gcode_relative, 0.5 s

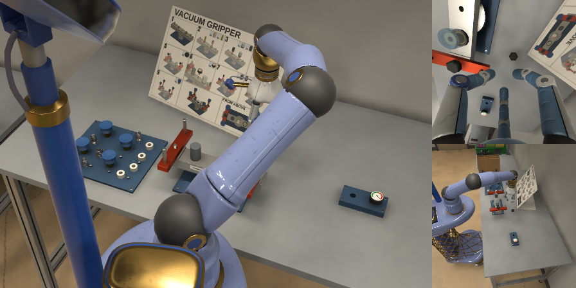R 532 -127 176, -1 0 -100, 88 -48 -1, 36, tips 0 -26 147, 23 13 147, -22 13 146. Base. Camera -602 -137 1145, 73 9 -68, 13 -99 1

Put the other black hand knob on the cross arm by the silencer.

G91 G1 X19.2 Y0.1 Z-23.2 A0.2 B0.0 C20.3 S38.5
M100 (thumb) 0.0 -0.9 0.0
M100 (index) 1.4 0.4 0.1
M100 (middle) -2.1 1.4 0.1
